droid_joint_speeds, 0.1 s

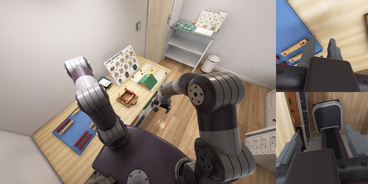R joints -37 24 16 109 0 31 37, 349 34 251, 0 0 -100, 0 -100 0, 94. L joints 59 32 39 89 -2 17 -13, 252 517 133, 1 4 -100, 70 -72 -2, 28. Torso joints 874. Base. Head 26 55. Camera 7 35 889, 52 25 -82, 44 -90 0

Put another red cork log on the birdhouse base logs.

[0.00, 0.00, 0.00, 0.00, 0.00, 0.00, 0.00, 0.00, 0.63, 0.20, -0.06, -0.13, 0.18, -0.08, -1.32, 0.70, 0.000, 0.000, 0.000, 0.00, 0.00, 0.00]
